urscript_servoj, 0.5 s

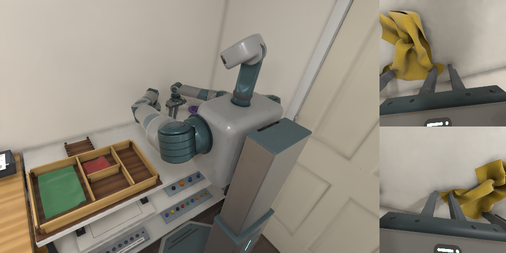R joints 65 24 -68 58 63 -83 25, 769 -241 4, 7 1 -100, -10 100 1, 33. L joints 72 -8 -82 33 64 -68 34, 803 -61 6, 24 -5 -97, 18 98 0, 34. Torso joints 749. Base. Camera -319 550 855, 62 -56 -56, -60 -79 12
servoj([1.1362, 0.4204, -1.1856, 1.0137, 1.1056, -1.4499, 0.4317]) # right
rq_move(188) # right
servoj([1.2513, -0.1400, -1.4374, 0.5797, 1.1130, -1.1916, 0.5852]) # left
rq_move(188) # left
set_torso([0.749])
set_base([0.000, 0.000, 0.0000])

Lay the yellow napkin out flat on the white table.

servoj([1.1342, 0.4163, -1.1858, 1.0034, 1.1059, -1.4450, 0.4262]) # right
rq_move(196) # right
servoj([1.2472, -0.1461, -1.4372, 0.5618, 1.1142, -1.1846, 0.5747]) # left
rq_move(196) # left
set_base([0.000, 0.000, 0.0001])
